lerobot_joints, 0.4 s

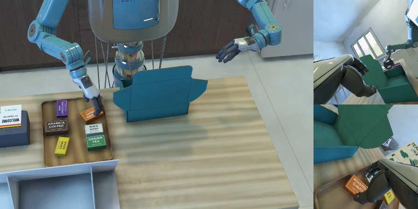R joints 17 32 -14 113 35 -76 2, 473 -243 865, -1 0 -100, 92 39 -1, 62, tips 15 9 124, 21 85 125, 4 85 125. L joints 25 57 -16 87 137 -70 -68, 456 275 1009, 4 -71 -71, -38 64 -67, 47, tips 15 -15 125, 21 -78 126, 4 -78 125. Torso joints 324. Base. Camera 1735 -355 2222, -66 19 -73, 23 97 5
{"right_j1.pos": 17.3, "right_j2.pos": 32.3, "right_j3.pos": -13.7, "right_j4.pos": 113.5, "right_j5.pos": 35.5, "right_j6.pos": -76.0, "right_j7.pos": 2.1, "right_grip.pos": 64, "right_thumb_x.pos": 15.3, "right_thumb_y.pos": 8.5, "right_thumb_z.pos": 124.4, "right_index_x.pos": 21.0, "right_index_y.pos": 85.2, "right_index_z.pos": 125.3, "right_middle_x.pos": 4.3, "right_middle_y.pos": 85.1, "right_middle_z.pos": 124.9, "left_j1.pos": 25.3, "left_j2.pos": 56.9, "left_j3.pos": -15.9, "left_j4.pos": 86.8, "left_j5.pos": 137.0, "left_j6.pos": -69.7, "left_j7.pos": -68.1, "left_grip.pos": 49, "left_thumb_x.pos": 15.2, "left_thumb_y.pos": -15.5, "left_thumb_z.pos": 124.6, "left_index_x.pos": 20.7, "left_index_y.pos": -77.7, "left_index_z.pos": 125.8, "left_middle_x.pos": 3.6, "left_middle_y.pos": -78.0, "left_middle_z.pos": 125.0, "t1.pos": 324.0, "forward.pos": 0.0, "left.pos": 0.0, "turn_left.pos": 0.0}

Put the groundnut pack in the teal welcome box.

{"right_j1.pos": 14.6, "right_j2.pos": 31.1, "right_j3.pos": -14.5, "right_j4.pos": 109.5, "right_j5.pos": 33.1, "right_j6.pos": -70.3, "right_j7.pos": 0.9, "right_grip.pos": 65, "right_thumb_x.pos": 15.3, "right_thumb_y.pos": 8.3, "right_thumb_z.pos": 124.4, "right_index_x.pos": 21.0, "right_index_y.pos": 85.4, "right_index_z.pos": 125.3, "right_middle_x.pos": 4.4, "right_middle_y.pos": 85.3, "right_middle_z.pos": 124.9, "left_j1.pos": 25.3, "left_j2.pos": 56.9, "left_j3.pos": -15.9, "left_j4.pos": 86.8, "left_j5.pos": 137.0, "left_j6.pos": -69.7, "left_j7.pos": -68.2, "left_grip.pos": 49, "left_thumb_x.pos": 15.2, "left_thumb_y.pos": -15.4, "left_thumb_z.pos": 124.1, "left_index_x.pos": 20.6, "left_index_y.pos": -78.1, "left_index_z.pos": 125.3, "left_middle_x.pos": 3.6, "left_middle_y.pos": -78.0, "left_middle_z.pos": 124.9, "t1.pos": 324.0, "forward.pos": 0.0, "left.pos": 0.1, "turn_left.pos": 0.0}
